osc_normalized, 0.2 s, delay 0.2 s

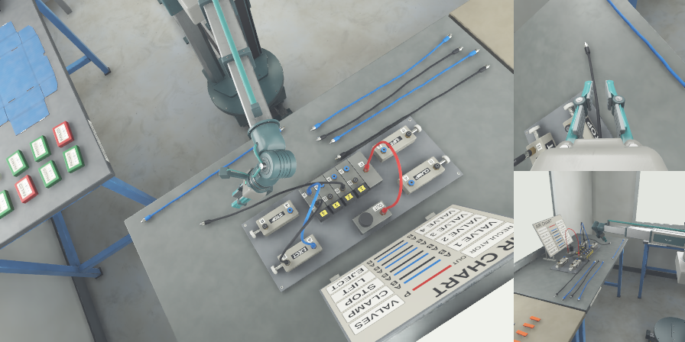R 819 -322 88, -18 -61 -77, -84 50 -20, 21. Base. Camera 1158 -243 1066, -36 1 -93, 51 84 -19

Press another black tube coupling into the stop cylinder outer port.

[-0.010, -0.128, -0.072, -0.067, 0.119, 0.100, 0.57, 0.000, 0.000, 0.000]
